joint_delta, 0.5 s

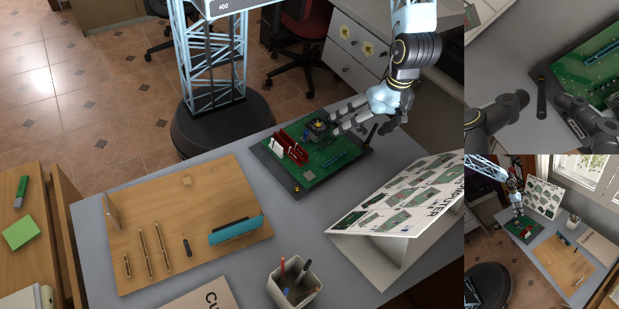R joints -40 57 -41 93 47 49 99, 765 160 834, 0 0 -100, -50 -87 0, 30, tips 0 -28 175, 30 124 158, 0 26 178, -30 124 158. Torso joints 505. Camera 1146 -508 1552, -55 27 -79, 45 89 -1

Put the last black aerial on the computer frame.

R494456489503458527438501t500500500i500501499m500500500r500501500
